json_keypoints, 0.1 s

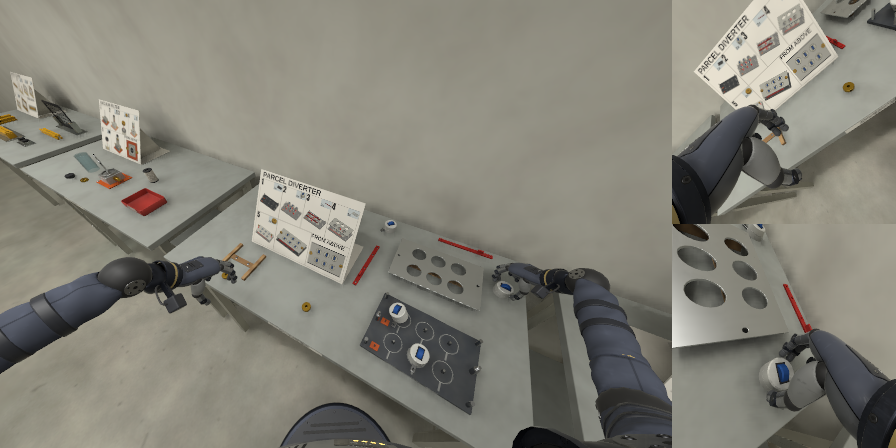R 484 -586 32, 0 0 -100, 97 23 0, 56, tips 15 11 125, 23 81 125, 6 82 126, -10 40 66, -21 39 59. L 441 300 163, 0 0 -100, -83 56 0, 62, tips 15 -8 124, 24 -85 125, 6 -85 125, -10 -40 66, -22 -39 59. Base. Camera 131 -3 718, 70 -3 -71, -4 -100 0
{"right": {"points": [484.4, -586.3, 151.8, 447.3, -595.0, 31.9, 521.2, -577.8, 31.8], "thumb": [15.3, 10.7, 124.6], "index": [23.3, 81.5, 125.3], "middle": [5.9, 81.8, 125.8], "ring": [-9.9, 40.2, 66.1], "little": [-20.9, 39.3, 59.4]}, "left": {"points": [440.5, 300.1, 282.7, 406.6, 323.3, 162.7, 474.7, 276.8, 162.8], "thumb": [14.8, -7.7, 124.4], "index": [24.0, -84.8, 125.3], "middle": [6.0, -85.4, 125.5], "ring": [-10.1, -40.5, 65.9], "little": [-21.5, -39.0, 59.5]}, "base": [0.0, 0.0, 0.000]}

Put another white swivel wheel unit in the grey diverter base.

{"right": {"points": [484.3, -586.2, 152.1, 451.5, -594.0, 32.1, 516.8, -578.8, 32.0], "thumb": [15.3, 14.8, 124.6], "index": [23.3, 76.3, 125.3], "middle": [5.9, 75.7, 125.8], "ring": [-10.0, 39.5, 66.1], "little": [-20.6, 39.3, 59.4]}, "left": {"points": [440.4, 300.2, 282.7, 406.4, 323.4, 162.7, 474.7, 276.8, 162.8], "thumb": [14.9, -7.0, 124.4], "index": [23.9, -85.0, 125.3], "middle": [6.0, -85.6, 125.5], "ring": [-10.1, -40.5, 65.4], "little": [-21.3, -38.9, 59.5]}}
